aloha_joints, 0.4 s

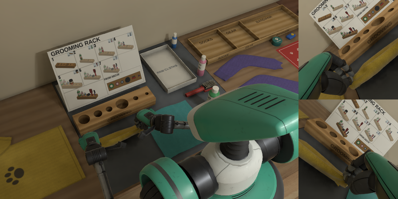R joints 32 19 -60 110 -6 -79 60, 459 29 85, 20 5 -98, 98 8 20, 0, tips 17 50 120, 21 60 127, 2 54 125, -12 49 122, -28 52 109. L joints -4 22 2 121 24 -63 0, 469 243 85, 20 -5 -98, -96 18 -20, 0, tips 16 -47 121, 23 -58 125, 2 -55 125, -12 -50 122, -28 -52 109. Torso joints 312. Base. Camera -240 456 1272, 53 -35 -77, -53 -85 3
[-0.074, 0.376, 0.027, 2.105, 0.415, -1.093, 0.000, 0.00, 0.016, -0.047, 0.121, 0.023, -0.058, 0.125, 0.002, -0.055, 0.125, -0.012, -0.050, 0.122, -0.028, -0.052, 0.109, 0.551, 0.333, -1.051, 1.915, -0.110, -1.378, 1.053, 0.00, 0.017, 0.050, 0.120, 0.021, 0.060, 0.127, 0.002, 0.054, 0.125, -0.012, 0.049, 0.122, -0.028, 0.052, 0.109, 0.312, 0.000, 0.000, 0.000]

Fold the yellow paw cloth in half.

[-0.244, 0.339, 0.058, 2.150, 0.388, -0.914, -0.052, 0.00, 0.021, -0.080, 0.100, 0.019, -0.033, 0.113, 0.004, -0.043, 0.119, -0.012, -0.050, 0.122, -0.028, -0.052, 0.109, 0.465, 0.377, -1.120, 1.952, -0.277, -1.321, 1.146, 0.00, 0.021, 0.080, 0.100, 0.019, 0.032, 0.113, 0.004, 0.043, 0.118, -0.012, 0.049, 0.122, -0.027, 0.052, 0.109, 0.313, 0.000, 0.000, 0.000]
